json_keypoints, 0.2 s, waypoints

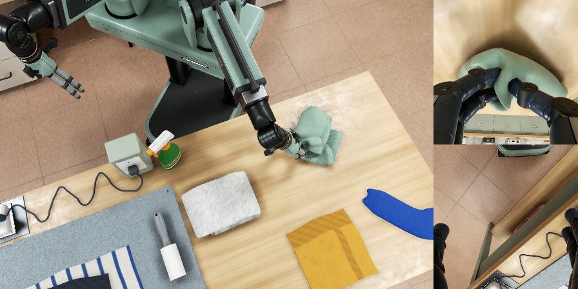R 440 -170 1136, 0 0 -100, 0 100 0, 126, tips 0 -75 146, 12 74 147, -12 74 147. L 248 585 939, -39 39 -84, -71 -71 0, 3, tips 0 9 142, 12 -11 145, -12 -11 145. Camera 700 507 2008, -30 -16 -94, -41 91 -2
{"right": {"points": [440.2, -169.6, 1256.1, 440.3, -242.7, 1136.2, 440.3, -96.6, 1136.1], "thumb": [0.0, -74.9, 145.6], "index": [11.5, 73.6, 146.7], "middle": [-11.5, 73.6, 146.7]}, "left": {"points": [294.6, 538.4, 1039.5, 240.3, 576.9, 939.0, 256.3, 592.9, 939.0], "thumb": [0.0, 9.0, 142.4], "index": [11.5, -10.6, 144.8], "middle": [-11.5, -10.9, 144.8]}}

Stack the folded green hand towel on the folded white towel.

{"left": {"points": [318.0, 518.7, 1027.2, 263.3, 559.0, 927.8, 277.4, 573.1, 927.8], "thumb": [0.0, -11.9, 130.2], "index": [11.5, 7.0, 136.8], "middle": [-11.5, 6.9, 136.1]}}
